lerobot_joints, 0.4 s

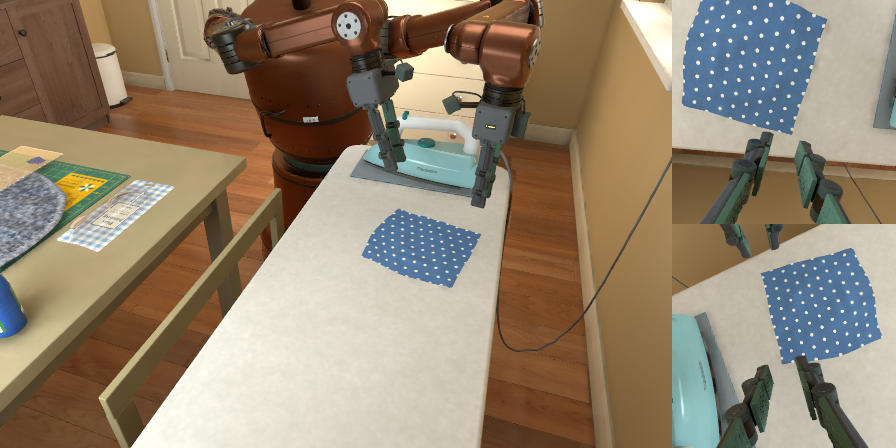R joints 127 -4 -52 53 84 -89 4, 622 387 833, 5 33 -94, 99 -17 -1, 30. L joints 144 97 -117 89 111 -91 -85, 661 570 809, 0 0 -100, -98 17 0, 29. Torso joints 78. Camera 1494 565 1302, -77 -27 -59, -33 94 0
{"right_j1.pos": 127.3, "right_j2.pos": -4.3, "right_j3.pos": -51.9, "right_j4.pos": 53.0, "right_j5.pos": 84.0, "right_j6.pos": -88.8, "right_j7.pos": 4.3, "right_grip.pos": 22, "left_j1.pos": 143.7, "left_j2.pos": 97.4, "left_j3.pos": -117.4, "left_j4.pos": 89.1, "left_j5.pos": 110.7, "left_j6.pos": -91.2, "left_j7.pos": -85.1, "left_grip.pos": 21, "t1.pos": 78.1}

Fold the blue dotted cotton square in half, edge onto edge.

{"right_j1.pos": 122.9, "right_j2.pos": -9.5, "right_j3.pos": -55.3, "right_j4.pos": 47.7, "right_j5.pos": 79.7, "right_j6.pos": -82.6, "right_j7.pos": 1.7, "right_grip.pos": 22, "left_j1.pos": 137.6, "left_j2.pos": 98.0, "left_j3.pos": -118.1, "left_j4.pos": 92.2, "left_j5.pos": 109.6, "left_j6.pos": -83.3, "left_j7.pos": -84.6, "left_grip.pos": 21, "t1.pos": 78.1}
